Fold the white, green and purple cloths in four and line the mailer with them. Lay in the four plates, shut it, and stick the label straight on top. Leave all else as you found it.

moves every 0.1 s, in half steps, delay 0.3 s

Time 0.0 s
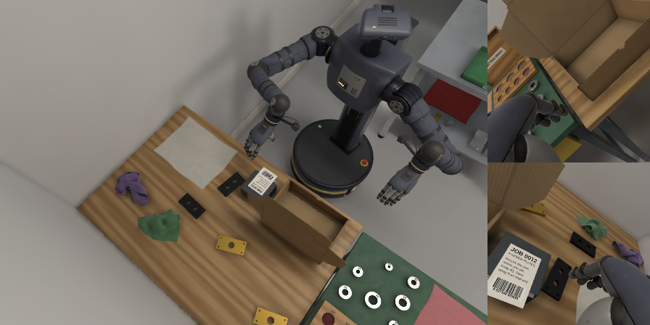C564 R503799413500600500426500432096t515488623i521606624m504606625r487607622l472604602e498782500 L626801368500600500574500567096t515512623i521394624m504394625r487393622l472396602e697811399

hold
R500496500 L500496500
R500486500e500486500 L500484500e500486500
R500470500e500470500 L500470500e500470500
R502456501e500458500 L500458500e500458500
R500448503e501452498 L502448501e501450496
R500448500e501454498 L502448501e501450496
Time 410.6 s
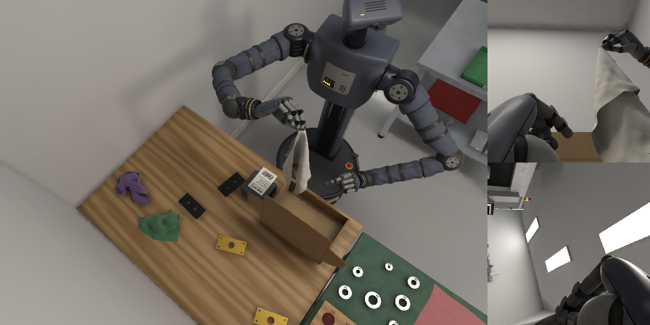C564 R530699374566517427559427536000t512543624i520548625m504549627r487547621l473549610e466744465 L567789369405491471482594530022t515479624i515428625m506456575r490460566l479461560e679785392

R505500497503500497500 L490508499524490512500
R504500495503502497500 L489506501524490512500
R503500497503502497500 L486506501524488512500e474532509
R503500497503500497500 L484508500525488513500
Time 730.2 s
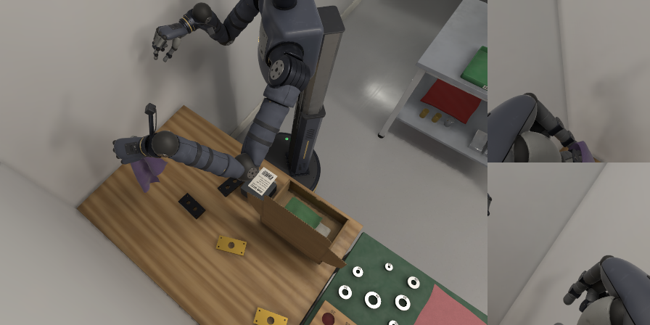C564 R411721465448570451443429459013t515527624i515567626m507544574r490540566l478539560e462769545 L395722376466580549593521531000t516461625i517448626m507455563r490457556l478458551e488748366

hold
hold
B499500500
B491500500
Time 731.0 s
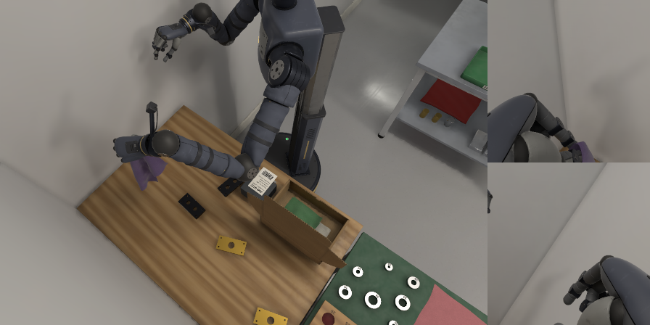C564 R412722466448571451443429459013t515527624i515567626m507544574r490540566l478539560e466769546 L396722376467581549593520530000t516461625i517448626m507455563r490457556l478458551e492748366

B440500501
B437500501
B437500501
B440500501
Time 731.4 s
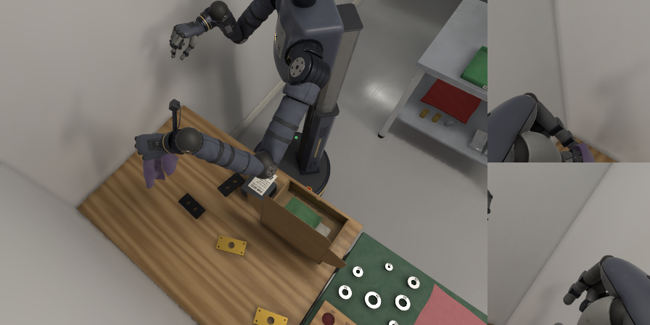C564 R433721468448570451443429458013t515527624i515567626m507544574r490540566l478539560e488769549 L418721379467580549593521530000t516461625i517448626m507455563r490457556l478458551e514748369

B445500501
B454500501
B465500501
B478500501
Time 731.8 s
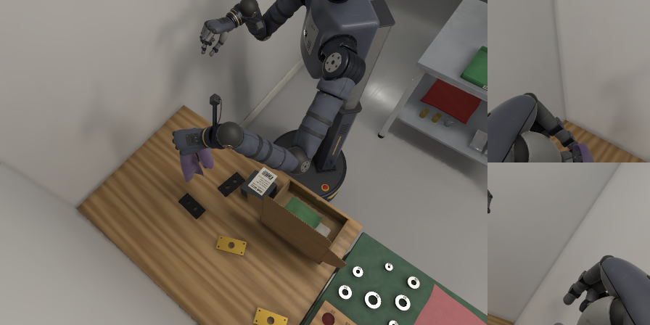C564 R460721472448570451443429458013t515527624i515567626m507544574r490540566l478539560e513769552 L445721382466580549593521530000t516461625i517448626m507455563r490457556l478458551e540748373

hold
hold
hold
hold
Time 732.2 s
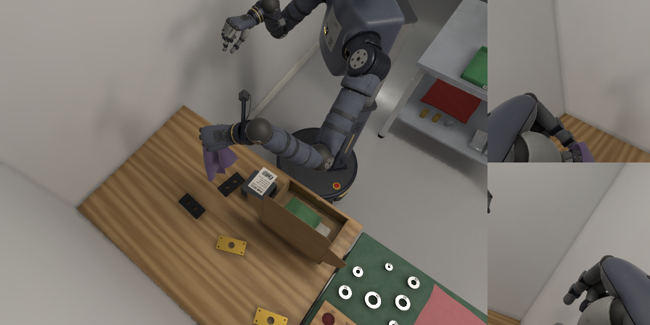C564 R474721474448570451444429458013t515527624i515567626m507544574r490540566l478539560e523769554 L460721384466580549593521530000t516461625i517448626m507455563r490457556l478458551e551748374

hold
hold
hold
hold
